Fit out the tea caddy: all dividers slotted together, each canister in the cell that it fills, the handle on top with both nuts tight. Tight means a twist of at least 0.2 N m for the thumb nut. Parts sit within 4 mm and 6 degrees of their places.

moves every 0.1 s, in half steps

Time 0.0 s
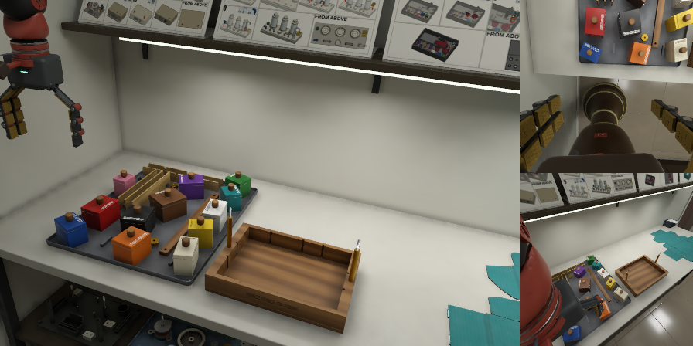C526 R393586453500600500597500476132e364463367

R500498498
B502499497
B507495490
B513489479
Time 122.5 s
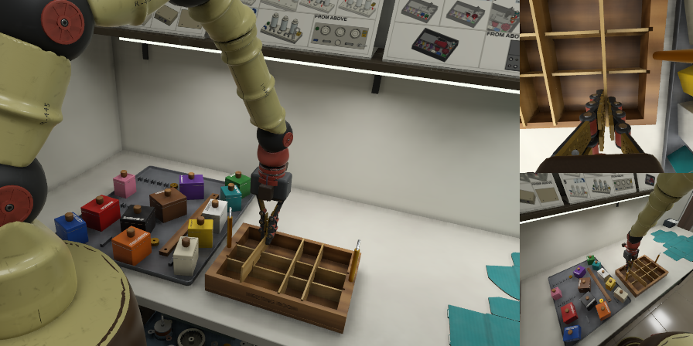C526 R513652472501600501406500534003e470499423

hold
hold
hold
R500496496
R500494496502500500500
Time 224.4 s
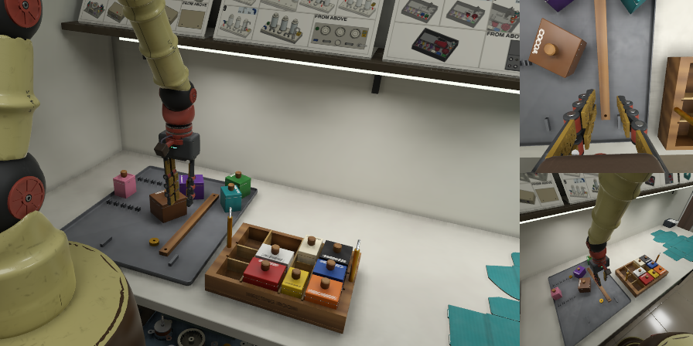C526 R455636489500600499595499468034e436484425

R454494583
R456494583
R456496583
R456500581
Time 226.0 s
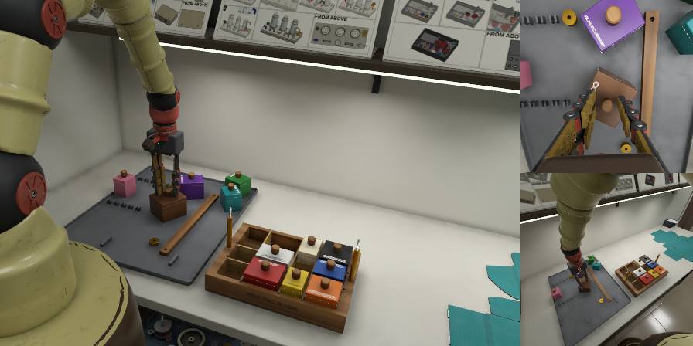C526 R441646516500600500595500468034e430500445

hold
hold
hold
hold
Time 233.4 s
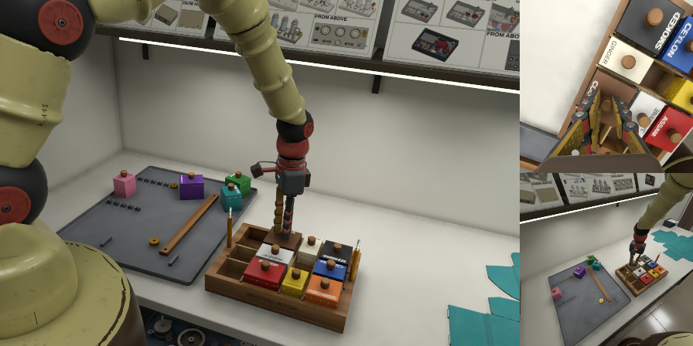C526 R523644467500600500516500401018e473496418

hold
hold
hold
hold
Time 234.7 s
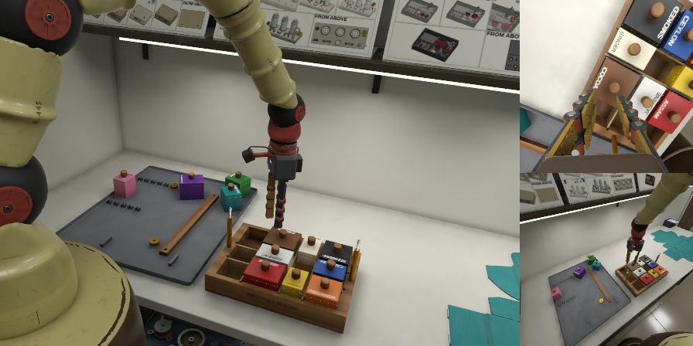C526 R516635471500600501516500401034e467490417

R416492549
R414498550
R414498548
R416496547
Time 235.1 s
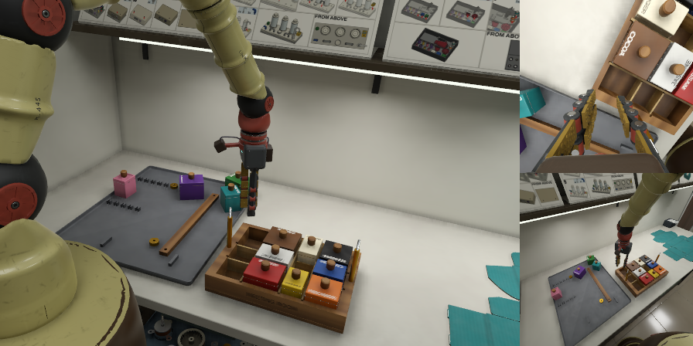C526 R499635482501600500516500401034e459489422

R416496545
R416494547
R416494551
R415496553
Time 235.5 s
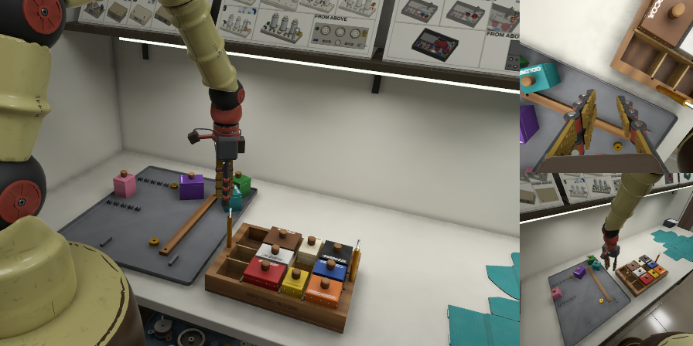C526 R482635492501600500516500401034e450489427

R416498551
R418498549
R418498549
R416500547
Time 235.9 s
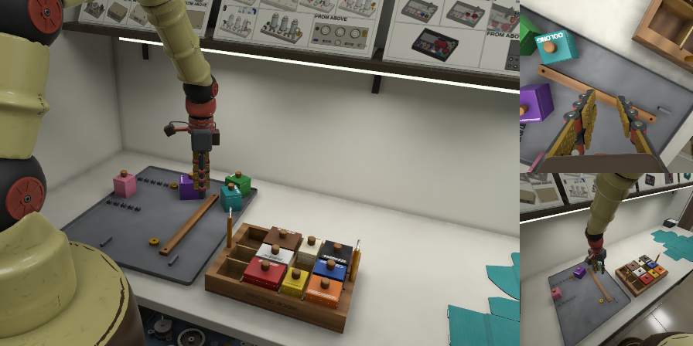C526 R465635503501600500516500401034e442490433

R414500548
R414496548
R414496548
R416496549
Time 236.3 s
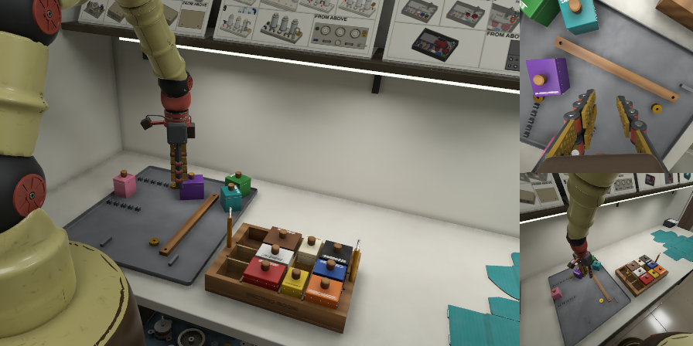C526 R448636513501600500516500401034e433492438

R416498547
R418498547
R416496547
R416496549
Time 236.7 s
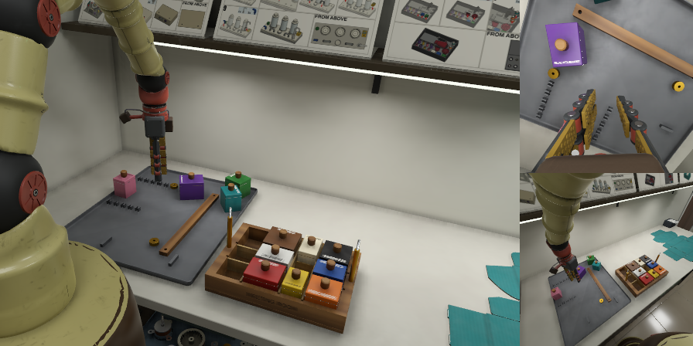C526 R431636523501600500516500401034e425496444

R414496550
R416496549
R418492547
R418494547
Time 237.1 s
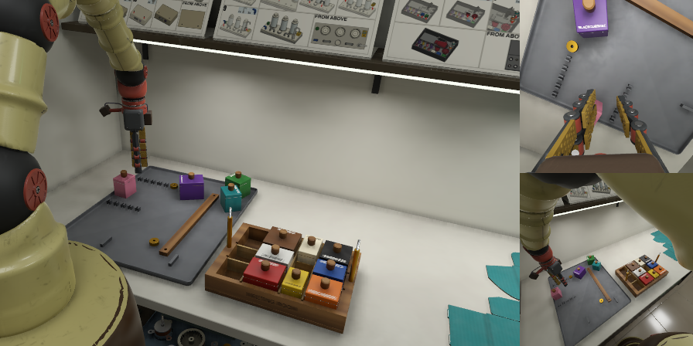C526 R414635534501600500516500401034e417501449

R420500547
R431524538
R451546526
R475552511
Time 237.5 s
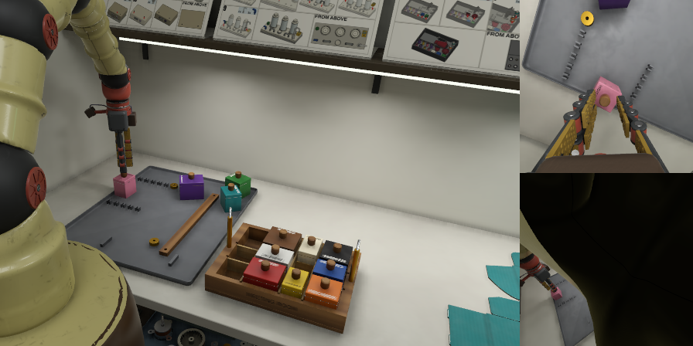C526 R402642542501600500516500401034e409509455

R492540503
R500520496
R502504496
hold
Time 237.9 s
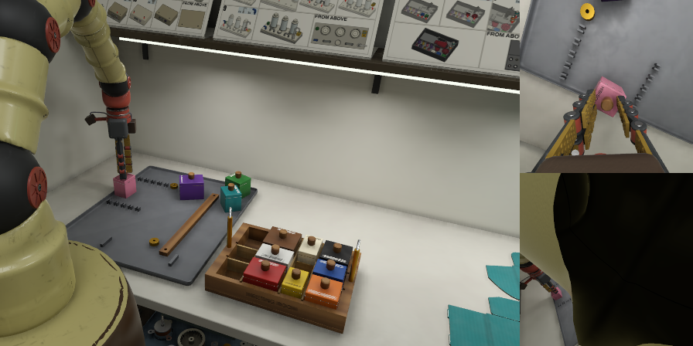C526 R402646542500600500516500401034e409513457

hold
hold
R496498498
R496496498500500500466
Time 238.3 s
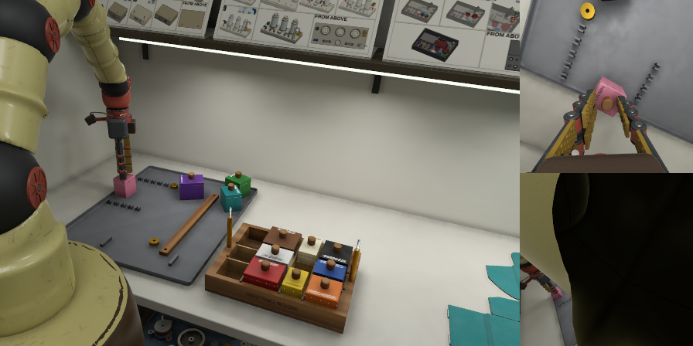C526 R401647542500600500516500401034e409513457

R496496496
hold
hold
hold
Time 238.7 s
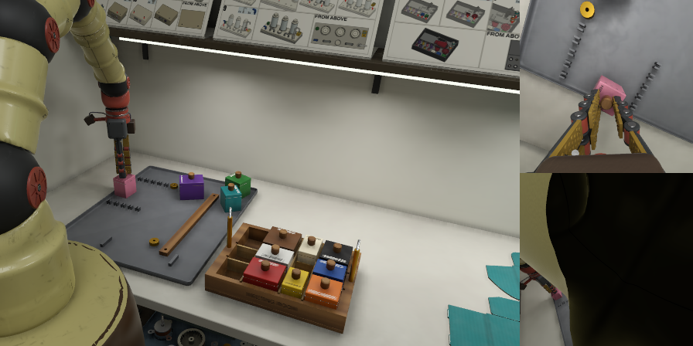C526 R401646542500600500516500401019e409513457

hold
hold
hold
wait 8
R500472496
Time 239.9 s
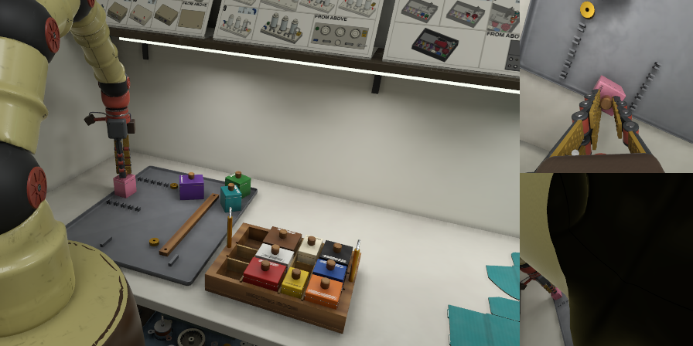C526 R401646542500600500516500401018e409513457

R507450491
R529434477
R555440458
R572446450
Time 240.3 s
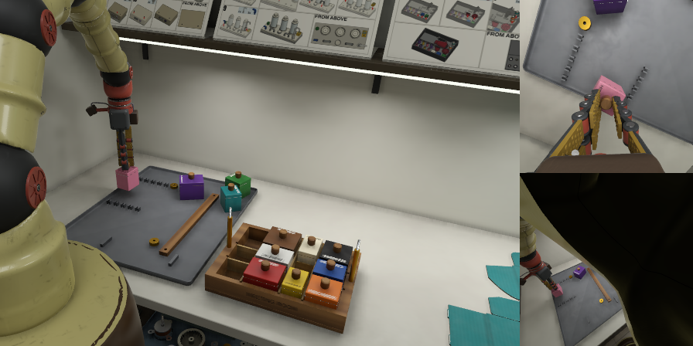C526 R406637538500600501516501401018e412504452

R578452449
R578456449
R578456449
R578454449
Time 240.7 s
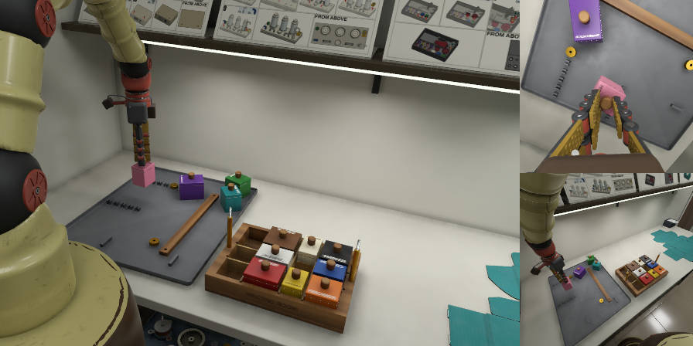C526 R422628528500600501516501401018e420494443

R579456447
R581468445
R583480441498498498500
R586490439
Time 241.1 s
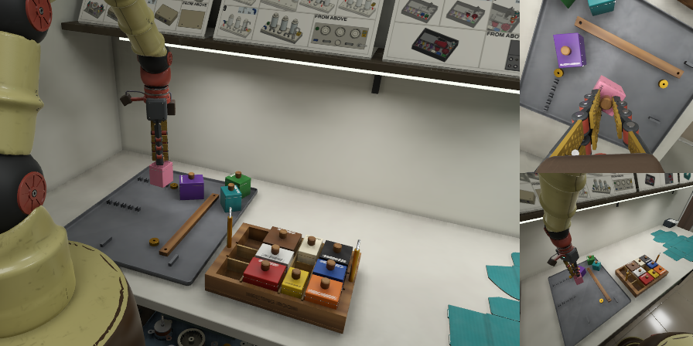C526 R438622518500600501516501401018e427487435

R585492441
R584496437498498500500
R584496437
R584498437
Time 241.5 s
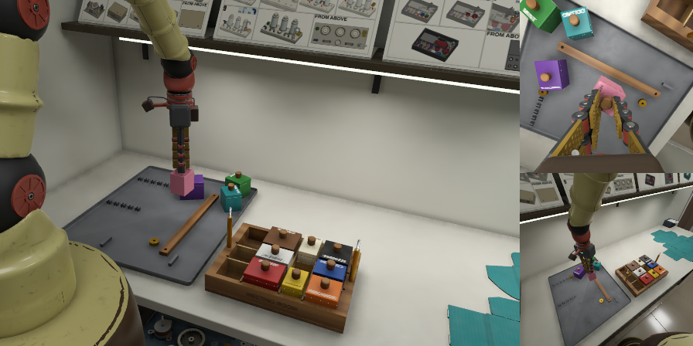C526 R455622506500600500518500402018e434483428

R586498437
R584500437500498498500
R584496439
R586496439
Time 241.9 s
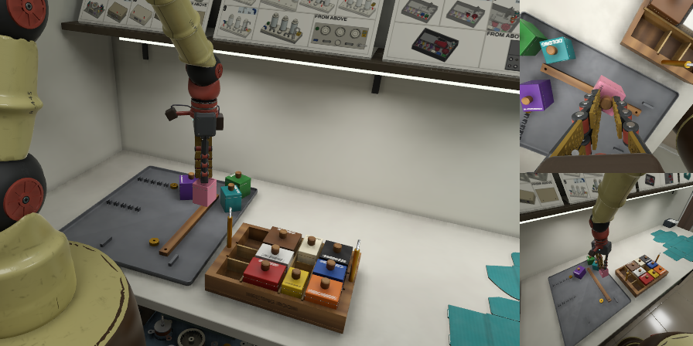C526 R472622494500600501519501402018e442481422

R589496442
R587496442498498500500
R585492443
R581494443
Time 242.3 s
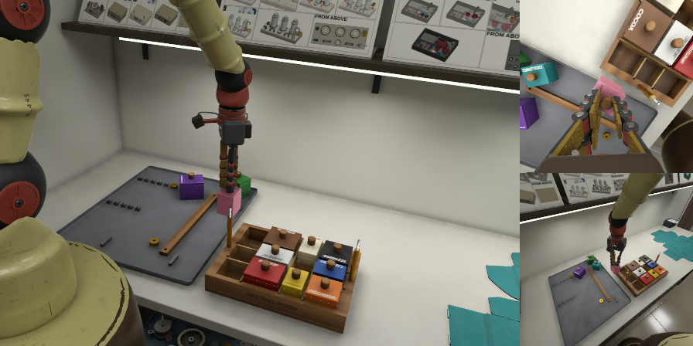C526 R489622483499600500519500402018e449481417

R581496445
R581498441500498498500
R582498439
R578496433
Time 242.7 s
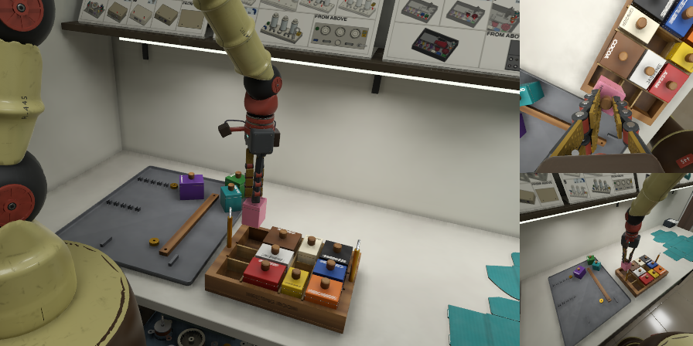C526 R506622471500600501520501402018e457481412

R573496430
R571494428498498498500
R571496428
R571494428
